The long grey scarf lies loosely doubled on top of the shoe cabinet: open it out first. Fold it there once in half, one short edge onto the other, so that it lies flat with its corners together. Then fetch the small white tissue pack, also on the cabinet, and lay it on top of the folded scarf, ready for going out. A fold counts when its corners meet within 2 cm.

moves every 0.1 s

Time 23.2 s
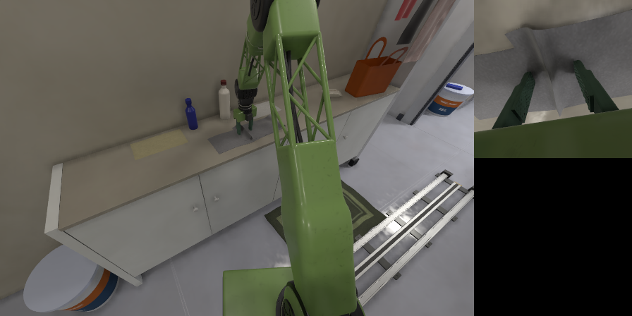C547 R512663452501600500585499552057e526513377

R500505500500500500490
R500505500500500500490
R500505500500500500464
hold
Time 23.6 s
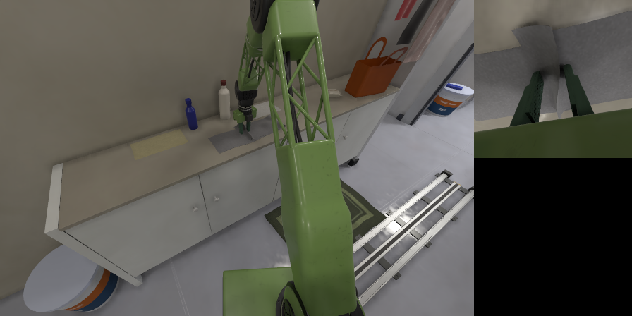C547 R512665452501600500585500552027e526514378

hold
hold
hold
hold
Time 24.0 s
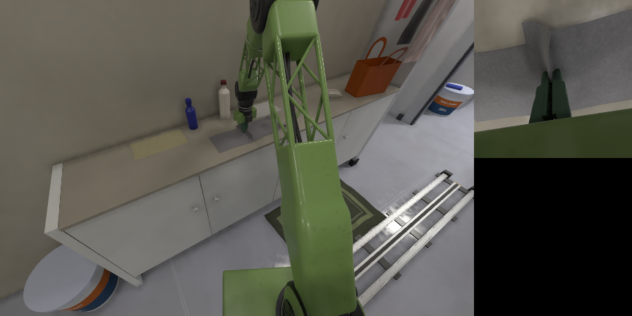C547 R512666452501600500585499552003e526515378

hold
hold
R504493502
R508483504
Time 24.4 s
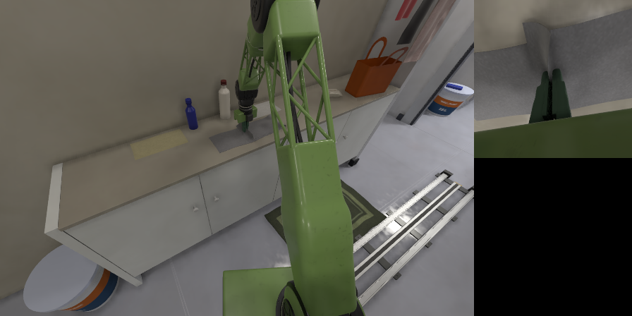C547 R513664452501600500585499552002e527514377

R513473506
R515466507
R519457509
R523450511
